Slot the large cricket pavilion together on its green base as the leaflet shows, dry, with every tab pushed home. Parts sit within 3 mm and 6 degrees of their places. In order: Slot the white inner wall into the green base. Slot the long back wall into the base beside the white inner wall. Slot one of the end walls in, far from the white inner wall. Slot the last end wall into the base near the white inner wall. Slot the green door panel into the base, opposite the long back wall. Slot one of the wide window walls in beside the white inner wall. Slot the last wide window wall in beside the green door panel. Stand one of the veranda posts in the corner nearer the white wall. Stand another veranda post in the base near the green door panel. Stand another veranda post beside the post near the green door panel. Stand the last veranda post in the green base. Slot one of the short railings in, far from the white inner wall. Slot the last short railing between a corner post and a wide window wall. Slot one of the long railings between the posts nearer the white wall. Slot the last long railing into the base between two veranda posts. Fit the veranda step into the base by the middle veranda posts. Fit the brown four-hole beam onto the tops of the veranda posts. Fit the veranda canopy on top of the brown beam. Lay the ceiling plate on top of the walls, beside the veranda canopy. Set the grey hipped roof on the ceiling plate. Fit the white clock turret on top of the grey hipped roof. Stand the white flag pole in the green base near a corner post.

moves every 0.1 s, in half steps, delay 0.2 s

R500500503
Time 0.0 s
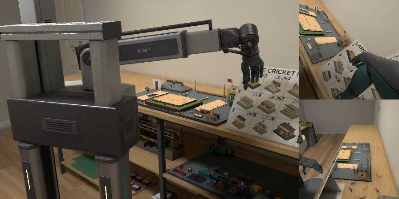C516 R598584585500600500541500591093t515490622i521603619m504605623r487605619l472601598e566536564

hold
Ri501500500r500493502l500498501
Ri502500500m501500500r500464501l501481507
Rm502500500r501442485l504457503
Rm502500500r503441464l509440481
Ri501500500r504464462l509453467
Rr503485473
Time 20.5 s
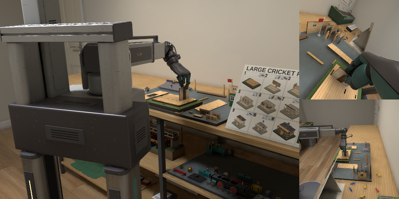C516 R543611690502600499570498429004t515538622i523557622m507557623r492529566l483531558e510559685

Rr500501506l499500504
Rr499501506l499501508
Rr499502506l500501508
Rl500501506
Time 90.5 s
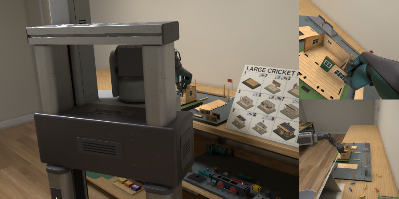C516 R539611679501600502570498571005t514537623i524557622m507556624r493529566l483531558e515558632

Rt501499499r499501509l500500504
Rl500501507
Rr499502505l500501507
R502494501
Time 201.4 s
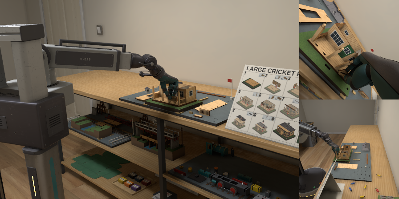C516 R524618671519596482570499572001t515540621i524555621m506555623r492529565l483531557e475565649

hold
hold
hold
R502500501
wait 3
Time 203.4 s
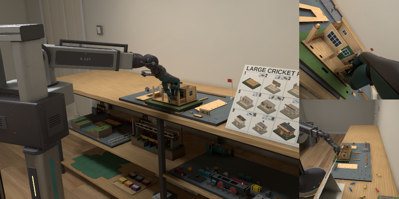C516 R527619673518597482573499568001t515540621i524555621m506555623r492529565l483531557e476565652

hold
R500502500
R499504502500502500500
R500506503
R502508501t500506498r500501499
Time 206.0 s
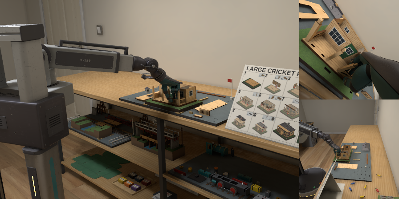C516 R526622673518597481574499567015t514533622i524564623m506562623r492530574l482531565e476568652

R507420497
R516414492r500500501
R535438475l500500502
R558480456
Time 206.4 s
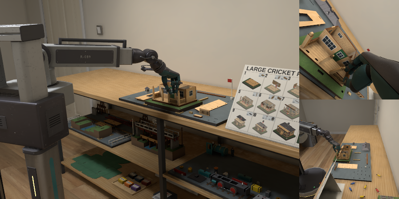C516 R527609673518597481574499567015t514533622i524563623m507563623r491532578l482532569e476558652

R574514444
R576530441
R575536443i500499500m500499500
R575536443
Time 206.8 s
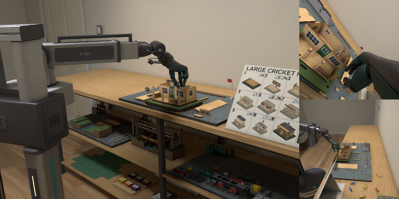C516 R538603664518597481574499567014t514533622i524563623m507563623r491531579l482532570e487553645

R571538445
R565540450
R549544461
R529548479
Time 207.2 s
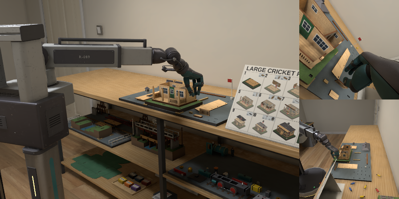C516 R554611651518597482574499567014t514533622i524562623m507562623r491531579l482532570e503559635

R514542490
R504530498
R499516502
hold
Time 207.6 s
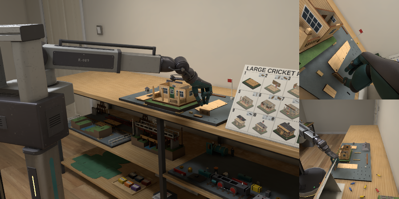C516 R562621645518597482574499567014t514533622i524562623m507562623r491531579l482532570e510568630

hold
hold
hold
R500508503
R499516502499500502500
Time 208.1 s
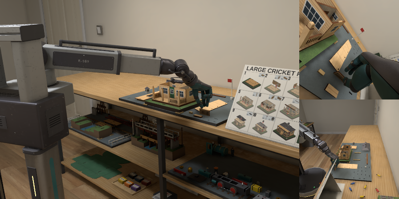C516 R562623644518597481574499567014t514533622i524562623m507562623r491531579l482532570e510570630

R498522499
R500522500
R499518502
R499514502
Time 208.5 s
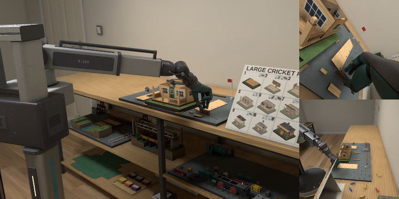C516 R562626644517597481574500567014t514533622i524562623m507562623r491531579l482532570e510572630

R500508503
hold
hold
Rt501503500i500496499m500496500
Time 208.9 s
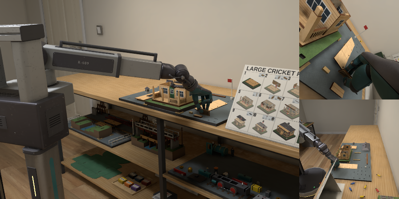C516 R562630644517597481574500567014t514533622i524562623m507562623r491531579l482532570e510575629

Rt501504500i500495499m500495500
Rt500504500m500495500
Rt500504500i500499500m500495500
R499500502t500503500i500497499m500495500
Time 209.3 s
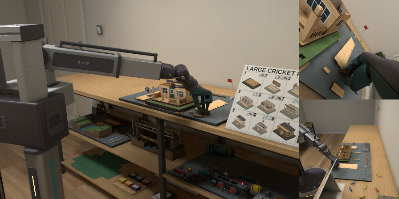C516 R562630644517597481574500567007t515536622i524558622m507558623r491531579l482532570e510575630

Rt500504501i500495499m500495500
Rt500499500m500500499
Rt500502499i499500500m499497498
Rt501507497i499499500m499495498r500499498l500500499
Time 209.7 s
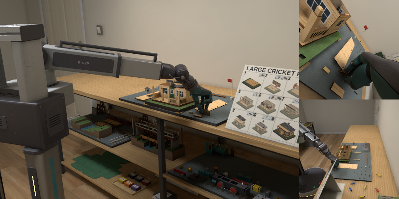C516 R562630644517597481574500567001t515538623i524555621m507555624r491531579l482532570e510575629

Rt501512495i498497499m499492497r500499496l501499497
Rt502512495i499495499l502499496
R500496503t501510496i499496499r500499496l502499496
R500488503t501509497r500499496l502499496
R499476502t501508497i499498499m499494497r500499496l501499496
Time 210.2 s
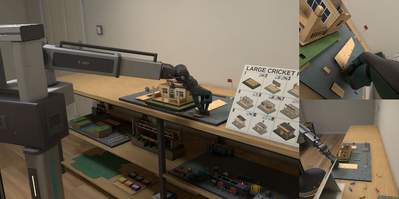C516 R562630644517597481574500567000t515540622i523555621m506554623r492531576l483531567e510575629

R499462502r500499496l501499496
R500442503m500495498r500499496
R500418503t501508497r500499496l500500498
R497404505r500499496l500501499
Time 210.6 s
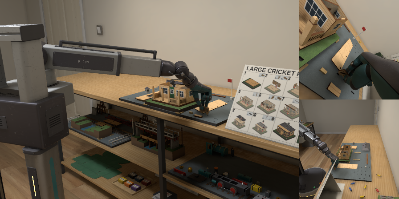C516 R562625644517597481574500567000t515539622i523555621m506553623r492529572l484530562e510571629

R490398510r500499496
R473414528
R448442549499502502500t500507497r500500497l500501500
R428470564m499496498
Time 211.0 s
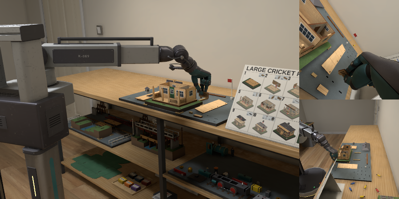C516 R561604645518597481574500567000t515539622i523555621m507553623r492528568l484530559e509553630

R419490570r500501498
R418498572499500502500i500498499
R418500574498500503500
R419502573498502503500
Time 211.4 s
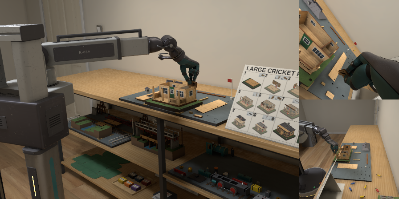C516 R547596657517597480575500567000t515539622i523555621m506553623r492528566l483531558e495546640

R419502573
R419502573500500503500
R419500573499500504500
R420506571
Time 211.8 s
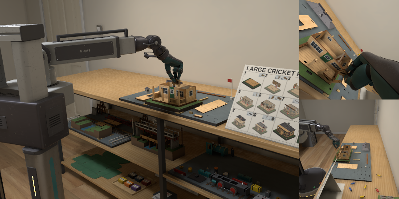C516 R528596673516596479575502566000t515539622i523555621m506553623r492529566l483531558e478546653

R422516569
R435540557502500501500
R459570534503500500500
R481582516504500498500
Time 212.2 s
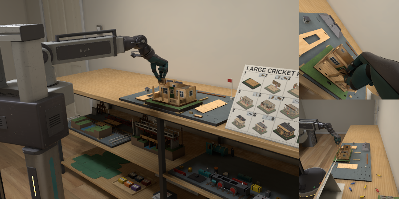C516 R510598688515596478575504565000t515539622i523555621m506553623r492529566l483531558e463547665

R494574505504500498500
R499554502502500497500
R502534501t499507498r499501498
R502518501501500498500
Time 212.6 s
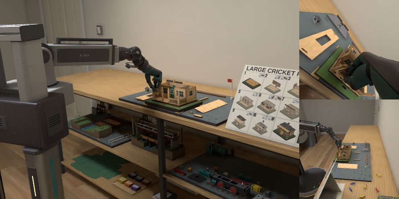C516 R504613693516597480576501565000t515539622i523555621m506553623r492529566l483531558e457560668

hold
hold
hold
R502502504499494502500
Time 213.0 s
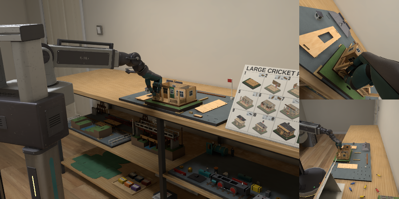C516 R504618693517597481576499565000t514539622i523555621m506553623r492529566l483531558e457565668

R505504506499492502500
R508502506499498502500
R507500507500504500500
R504500508
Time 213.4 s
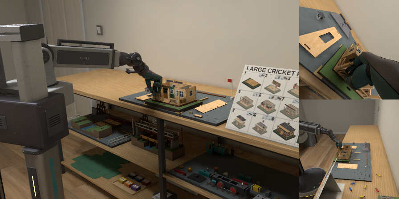C516 R505619694517597481574500568000t514539622i523555621m506554623r492529566l483531558e458565668

R501502506
R501502506500496500500
R504500505500490500500
R505500503500488500500
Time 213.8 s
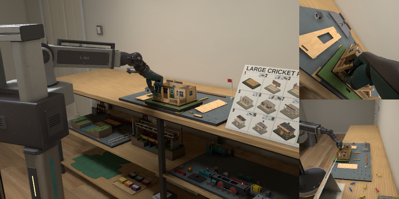C516 R506619695517597481575500566000t514539622i523555621m506554623r492529566l483531558e459565669

R503500502500490500500
hold
hold
hold
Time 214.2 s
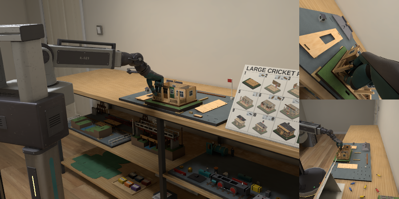C516 R506619695519597482569500572000t514539622i523555621m506554623r492529566l483531558e460565668

R502502501
R502504501
R502506501
R502508501
R500510503
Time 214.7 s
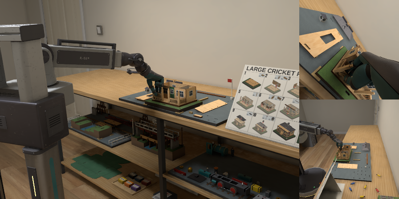C516 R507619695519597482569500572000t514539622i523555621m506554623r492529566l483531558e460565668

R500512503
R502512501
R500510500
hold
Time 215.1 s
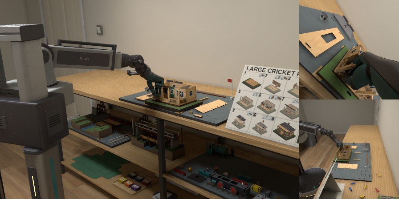C516 R507622695519597482569500572000t514539622i523555621m506554623r492529566l483531558e460567668

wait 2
Rt500504499i500499500m500498500r500500499
Rt500499500i500501500m500501500r500500499l500500499
Rr499500500l499500500
Rt500499500r499500500l500500501
Rt500499500i500501500m500501500r500501500l501500501
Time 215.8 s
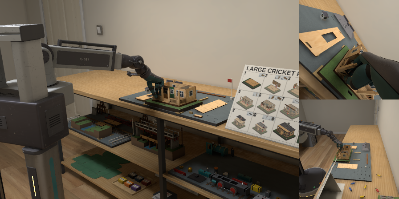C516 R507622695519597482569500572001t514538622i523555621m506554624r492529566l483531558e460568668

Rt500499500r501500500l501500500
Rt500495500i500505501m500505500l501500501
Rt501495500i500506502m500507500r500500505l500500502
Rt501497500r500500506l500499506
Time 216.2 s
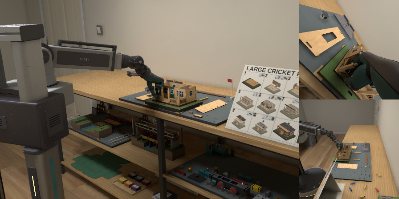C516 R507622695519597482569500572004t514537622i523556622m506555623r492530567l482531558e460568668

Rr499501508l500501509
Rm500501499r499502506l500501508
Rr500501503l500501503
R500494503r500501502l500501502
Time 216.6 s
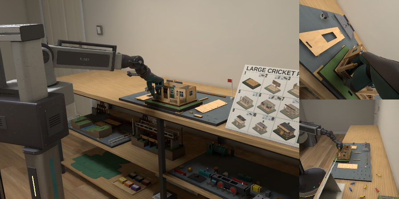C516 R507622695519597482569500572015t515532622i523562623m506562623r492530573l483530564e460568668

R500484503l500501502
R502466501
R502444501l500501502
R502434501l500500502
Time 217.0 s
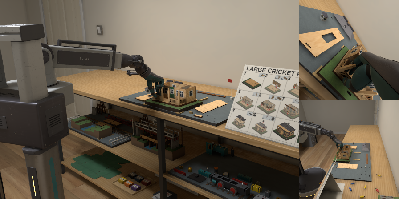C516 R506621695519597482569500572015t515532622i523562623m506562622r491531577l482532568e460566668

R500438503
R500454503l500500501
R502470501
R502484501
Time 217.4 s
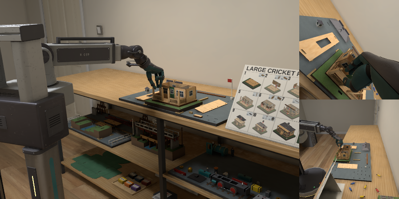C516 R507607695519597482569500572015t515532622i523562623m506562622r491532578l482532570e460556668

hold
hold
hold
Rt500499500i500503500
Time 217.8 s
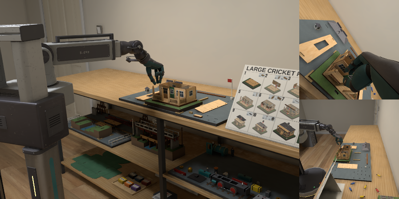C516 R507603695519597482569500572015t515532622i523562623m506562622r491532578l482532570e460552668

Rt500490502i500513501m500494497
Rt500475503i498527500m499484488
Rt500468501i495533497m500477473
Rt501471498i496527495m501482471
Rt500480497i494515496m501491481
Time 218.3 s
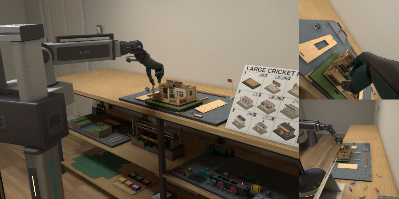C516 R507603695519597482569500572036t515516625i522582624m505551614r491532578l482532570e460552668

hold
Rm500499495
hold
R504500498500502500500t500501500
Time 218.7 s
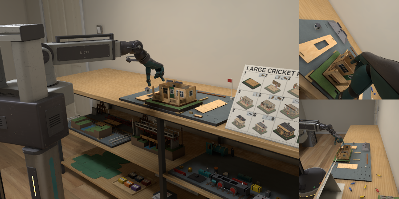C516 R507603695519597482569500572064t515491622i516603619m506537590r491532578l482532570e460552668

R507502493503506500500
R516504484506512499500
R526506474510520500500t500505501i500495502m500499499
R533506464514528500500t500501500i500499501m500499500
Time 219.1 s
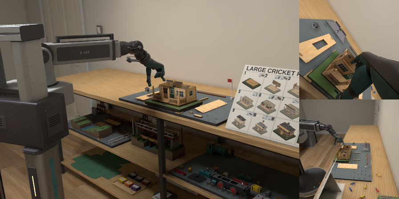C516 R508603694518597483572499570064t515491622i515603619m506537587r491532578l482532570e460553667

R536508459517532500500t500503500i500497501m500500501
R537510458516534499500t500508501i500492502m500500499r500499499l501500500
R537510458516534499500t500499499i500499500m500501500r500499500l500500501
R537508458516534499500t500500499i500498500
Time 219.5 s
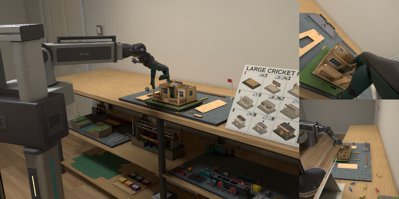C516 R515605686515598491585492552058t515494623i515600620m506536587r491532578l482532570e463555662

R536508459516534499500t500501499
R537510458516534499500t500504500i500496501r500500499
R537510458516532499500t500505500
R536508459516532499500t500505501i500491502m500499499r500500498l501500499
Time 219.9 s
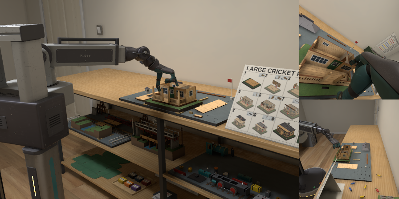C516 R523607677514599499595487527054t515497622i515596620m506537587r491531579l482532571e467558656

R536508459516534499500t500501500i500498501m500499500r500501500l501501500
R537510458516534499500t500502500i499498499
R536510457516534499500t500503499m500500501
R534510458516534499500t500504498i500497495
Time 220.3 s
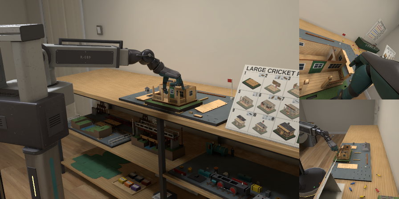C516 R531609667515598509599484501047t515501622i515590622m506536586r492532578l482532570e472560651

R536508459516534499500t500504496r500499499
R536508459516534499500t500505492i500497494
R536510459516534499500t500504494i500498497
R536510459516534499500t500506502i500492499m500500498r500500498l500500499
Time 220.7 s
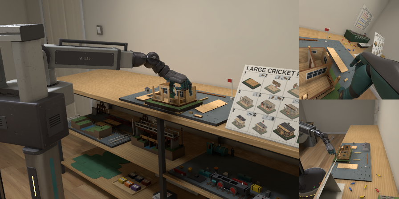C516 R539611658519597517595486473040t515507619i515587617m506536587r492532578l482533570e477563646

R536508459516532499500t500500498i500499498m500501500r500500499l500500501
R534510458516532499500t500504492i500497493l500500501
R534516458517534500500t500502491m500500501
R533530460516534499500t500504494i501497493
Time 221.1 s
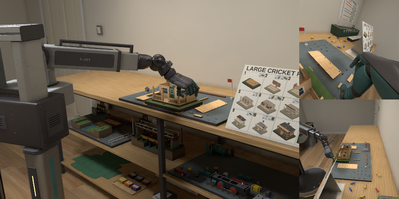C516 R547613649525594524585490449033t515511615i515583614m506536586r492531578l482532570e484565642

R533548464514530498500t500502500i501497500m500499499l501500500
R524560473510522500500t500507499i501493498m500498496r500499496l501499497
R511566488504512501500t500499500i500500499m500501500r499500500l501500500
R503556500t500502499i500498498m500500499r500500499l501500500
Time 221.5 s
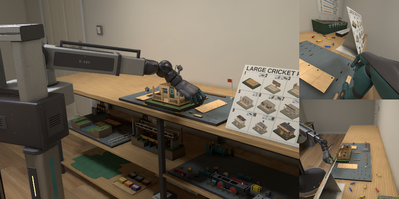C516 R554621640532590529571497430027t515516608i516579608m506536586r492531578l482532570e491571638

R500534503t501498499i500503499m500501502r500500502l500501502
R499518502r500500501
R499508502
hold
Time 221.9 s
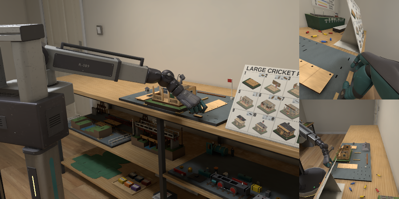C516 R555631639533590529569498427025t516517607i516578606m506536586r491531578l482532570e493581637

hold
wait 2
R500504500
R498508499
R497508498
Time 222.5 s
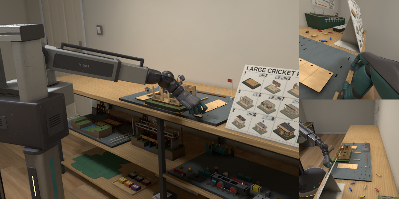C516 R555632639533590528569498427026t516516607i516579606m506536587r491531578l482532570e493581637

R498508499
R500508500
R500510500
R500510500500502500500
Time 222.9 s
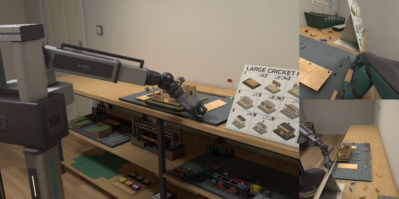C516 R554634638533590528569498427026t516516607i516579606m506536587r491531578l482532570e493583637

R500508503
R500508503
R499508502
R500500503
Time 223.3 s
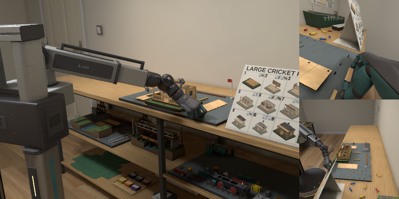C516 R555636638533590528568498427026t516516607i516579606m506536587r491531578l482532570e493585637

hold
R500500503t499500500
hold
hold
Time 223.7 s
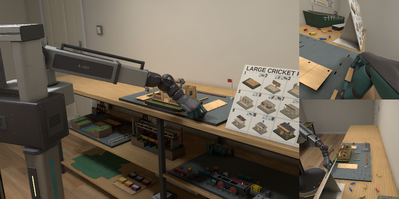C516 R554636638533590528568498427026t517516607i516579606m506536587r491531578l482532570e493585637

Rt499500500
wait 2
Rt500502499i500498499
Rt500505498i500495499
hold
Rt501504498i501495500
Rt501501500i500500501
R499502502t500502500i500498499m500500499r500500499l501500500
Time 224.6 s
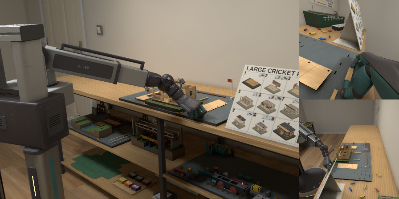C516 R554636638533590528568498427020t516521605i517576605m506536587r491531578l482532570e493585637

Rt500504499i501496498m500498496r500499496l501499497
Rl502499496
R502504501i501496499m500498496r500499496
R502502501t500505499i500496500m500498496r500499496l502499496
Ri500496500m501499496r500499496l501499496
